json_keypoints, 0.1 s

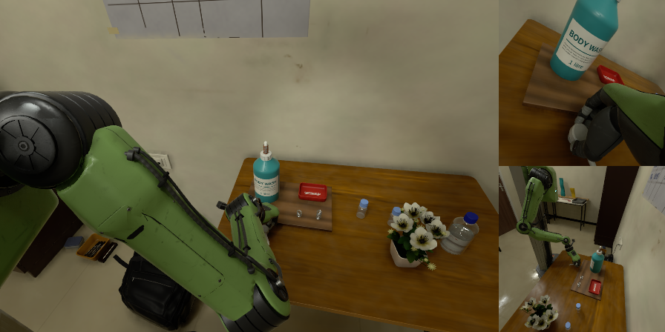R 347 -409 27, 0 0 -100, 74 -67 0, 24, tips 15 26 124, 23 65 126, 6 65 125, -10 43 55. Base. Camera -200 -377 729, 78 0 -62, -6 -100 -6
{"arm": {"points": [346.6, -409.9, 147.3, 330.4, -394.8, 27.3, 363.0, -424.1, 27.2], "thumb": [14.8, 26.4, 124.1], "index": [23.1, 65.4, 125.5], "middle": [5.9, 65.1, 125.2], "ring": [-10.3, 43.0, 55.3]}, "base": [0.0, 0.0, 0.000]}

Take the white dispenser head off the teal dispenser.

{"arm": {"points": [346.4, -410.2, 147.3, 335.3, -399.7, 27.4, 357.6, -419.5, 27.3], "thumb": [14.8, 31.4, 123.1], "index": [22.6, 61.9, 125.0], "middle": [5.9, 62.6, 124.7], "ring": [-10.3, 42.6, 55.6]}}
